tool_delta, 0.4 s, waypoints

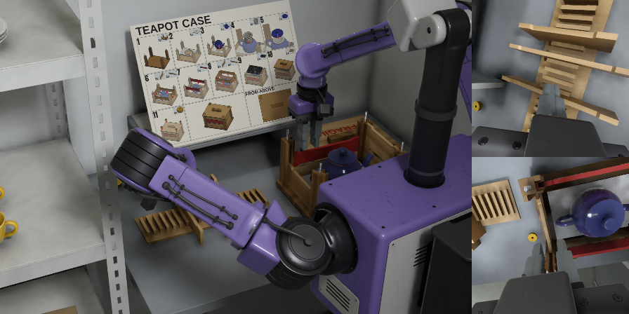R 177 948 1537, 1 100 -1, 91 0 40, 20. L -99 1060 1458, 11 82 56, 44 47 -77, 0. Base. Camera 1133, 0 54 84, 100 -1 0

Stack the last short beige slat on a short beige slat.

R522353546500501500500 L501500500
